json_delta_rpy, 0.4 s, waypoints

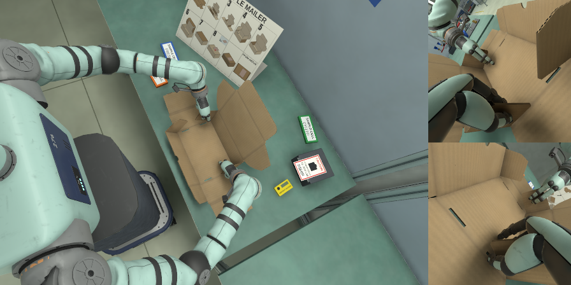R 473 -112 14, 10 3 -100, -1 100 3, 12, tips 14 34 102, 16 80 106, 3 38 105. L 488 122 51, 13 0 -99, 2 100 0, 0, tips 13 -32 104, 19 -41 105, 4 -45 105. Base. Camera 231 -233 971, 25 24 -94, 89 -44 12

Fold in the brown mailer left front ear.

{"right": {"position": {"x": -0.3, "y": -1.5, "z": -14.1}, "rotation": {"roll": -1.7, "pitch": 0.3, "yaw": -0.1}, "grip": 0.21, "thumb": {"thumb_x": -1.0, "thumb_y": -5.5, "thumb_z": 0.5}, "index": {"index_x": 1.7, "index_y": -2.2, "index_z": 0.5}, "middle": {"middle_x": -0.5, "middle_y": 3.5, "middle_z": 1.0}}, "left": {"position": {"x": 0.9, "y": 0.6, "z": -1.0}, "rotation": {"roll": 0.0, "pitch": 0.1, "yaw": 0.0}, "thumb": {"thumb_x": 2.0, "thumb_y": -17.6, "thumb_z": -7.4}, "index": {"index_x": -2.4, "index_y": 11.2, "index_z": -4.8}, "middle": {"middle_x": -0.7, "middle_y": 7.9, "middle_z": -3.7}}, "base": {"forward": -0.1, "left": 0.0, "turn_left": 0.0}}
